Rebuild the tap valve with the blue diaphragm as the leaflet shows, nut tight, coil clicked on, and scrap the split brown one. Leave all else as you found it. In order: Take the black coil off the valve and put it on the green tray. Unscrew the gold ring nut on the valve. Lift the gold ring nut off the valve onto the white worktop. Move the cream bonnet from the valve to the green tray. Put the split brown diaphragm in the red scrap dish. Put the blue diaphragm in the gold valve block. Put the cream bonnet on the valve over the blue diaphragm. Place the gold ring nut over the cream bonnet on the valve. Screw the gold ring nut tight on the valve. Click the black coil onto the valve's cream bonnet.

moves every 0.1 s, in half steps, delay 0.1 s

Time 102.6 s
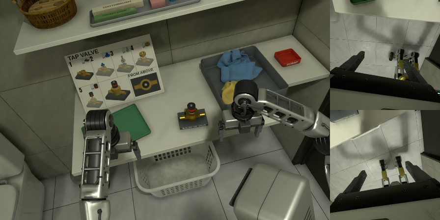C549 R541686370500600500600500507110e601664348 L441679350500600500600500507110e443654284

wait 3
R500502500e505494504 L500502500e495494496
Re509490506 Le491490494
Re510488508 Le490488495
Re511488510 Le490488495
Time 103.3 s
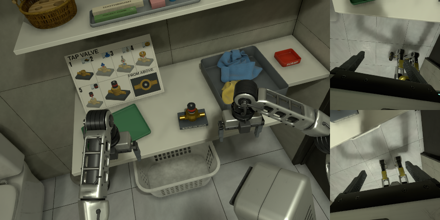C549 R541686370500600500600500507110e603662349 L442679350500600500600500507110e442652283

Re511486510 Le487484494
Re512482512 Le486482492
Re512480512 Le486480492
Re512480512 Le484480493
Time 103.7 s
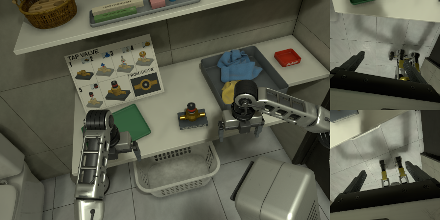C549 R541686370500600500600500507110e604659351 L441679350500600500600500507110e440649282

Re512478512 Le484480493
Re512478512 L500502500e484478493
Re511478510 Le485478495
Re511478510 Le487478494
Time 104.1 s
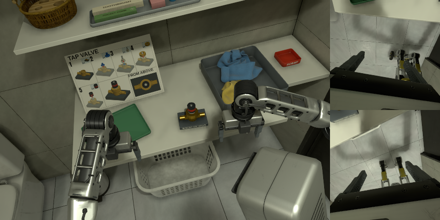C549 R541686370500600500600500507110e607655354 L441679350500600500600500507110e436645281

Re510478508 Le488478496
Re508478509 Le488480496
Re507478507 L500500500e487480498
Re507478507 Le489480497
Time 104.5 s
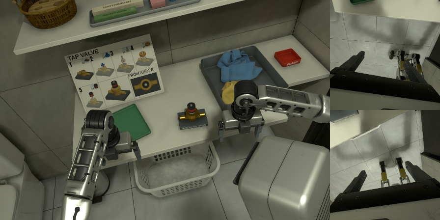C549 R541686370500600500600500507110e609650355 L441679350500600500600500507110e434640280

Re507480507 Le489482497
Re506484506 Le492484498
Re503486505 Le492486498
R500498500e502486503 L500498500e494488499
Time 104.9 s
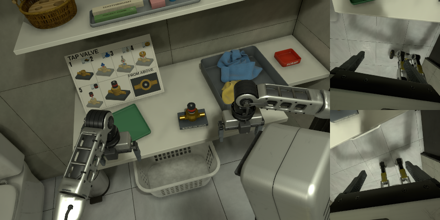C549 R541686370500600500600500507110e610645357 L441679350500600500600500507110e431636279

Re502488503 Le496490500
hold
Re501494502 L500498500e497494499
hold
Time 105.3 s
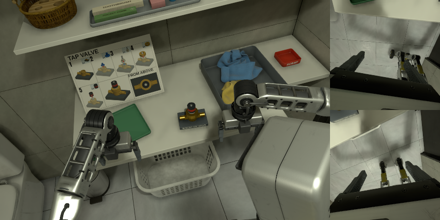C549 R541686370500600500600500507110e611643358 L442679350500600500600500507110e430634279

hold
hold
hold
R515502512
